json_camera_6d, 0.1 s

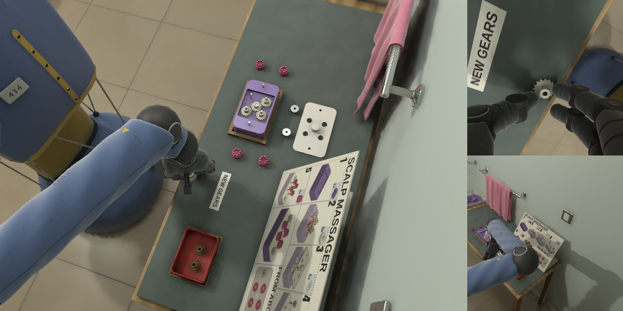R -119 41 1148, -2 23 97, -100 3 -3, 16, tips 0 -20 177, 15 19 178, -15 18 178. Camera 1114, -5 -37 -93
{"arm": {"position": [-0.119, 0.041, 1.148], "rotation": [0.040, 0.974, -0.225, -0.999, 0.034, -0.032], "gripper": 0.016, "thumb": [0.000, -0.020, 0.177], "index": [0.015, 0.019, 0.178], "middle": [-0.015, 0.018, 0.178]}}

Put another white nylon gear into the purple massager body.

{"arm": {"position": [-0.119, 0.041, 1.149], "rotation": [0.040, 0.974, -0.225, -0.999, 0.034, -0.032], "gripper": 0.006, "thumb": [0.000, -0.015, 0.177], "index": [0.015, 0.013, 0.178], "middle": [-0.015, 0.013, 0.178]}}
